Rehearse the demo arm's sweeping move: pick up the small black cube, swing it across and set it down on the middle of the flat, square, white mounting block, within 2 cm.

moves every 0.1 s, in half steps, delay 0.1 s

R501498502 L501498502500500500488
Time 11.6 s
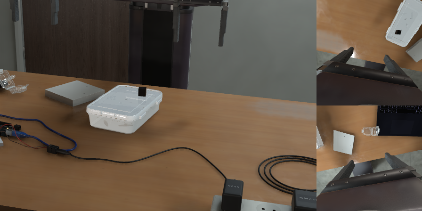C521 R412589625500600500402500520110e430486676 L530591591500600500402500520110e535495648

L491500498498500501500
L475502492496498501476
L454506483492496500500
L433512475488494501488
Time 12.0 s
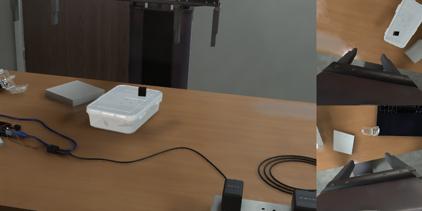C521 R412589625500600500402500520110e430486676 L526591589500600498402500519086e534495648

L419516468484492502500
L411520464482490503488
L413526463480490503500
L417534462480490503500
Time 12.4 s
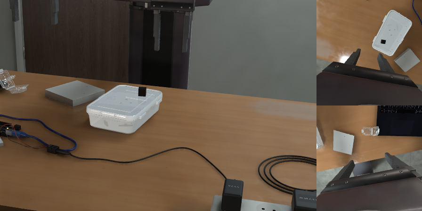C521 R412589625500600500402500520110e431486676 L509595582500599487401501512062e525499646

L429540465481492505500
L445546471485492504500
L468542480490494503500
L487532489494498502503
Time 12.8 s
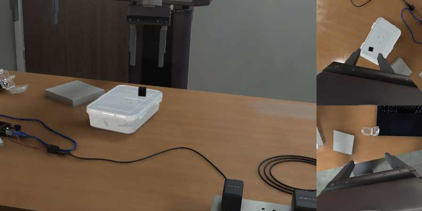C521 R412589625500600500402500520110e431486676 L495605575499597476400501506062e517508644

L495518495
L500506500
L502500501498500501497
hold
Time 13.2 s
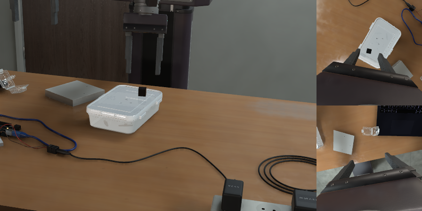C521 R412589625500600500402500520110e431486676 L493608573499597475400500505065e515512643

L501498502
hold
hold
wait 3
L503496503
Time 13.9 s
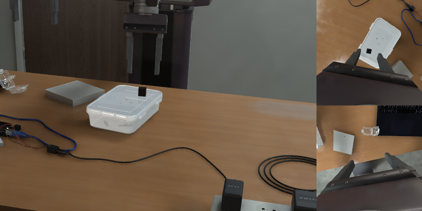C521 R412589625500600500402500520110e430486676 L493608573499597474400500505060e515512643

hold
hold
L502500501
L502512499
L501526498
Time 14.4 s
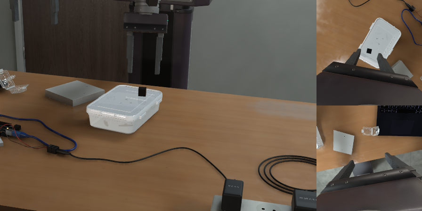C521 R412589625500600500402500520110e430486676 L494608574499597474400500505060e515512644

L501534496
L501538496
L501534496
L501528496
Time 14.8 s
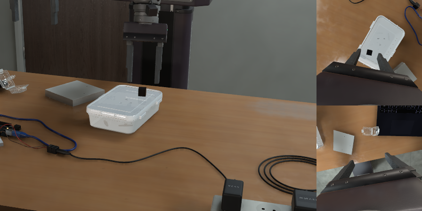C521 R412589625500600500402500520110e431486676 L494615572499597474400500505060e515518642

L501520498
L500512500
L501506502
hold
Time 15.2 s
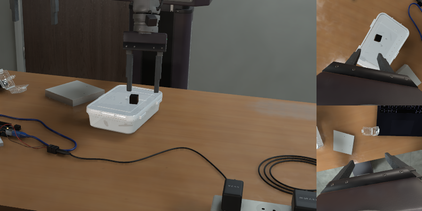C521 R412589625500600500402500520110e431486676 L494620572499597474400500505060e515522641

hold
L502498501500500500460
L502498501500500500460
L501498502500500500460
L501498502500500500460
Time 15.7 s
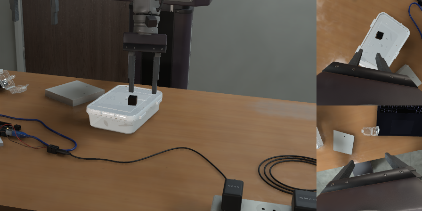C521 R412589625500600500402500520110e431486676 L494621571499597474400500505033e515522641

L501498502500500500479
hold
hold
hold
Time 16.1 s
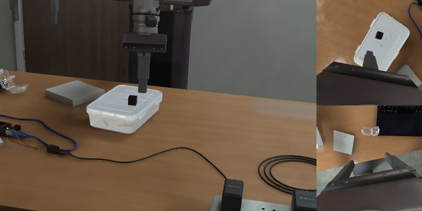C521 R412589625500600500402500520110e431486676 L494621571499597474400500505000e515523641

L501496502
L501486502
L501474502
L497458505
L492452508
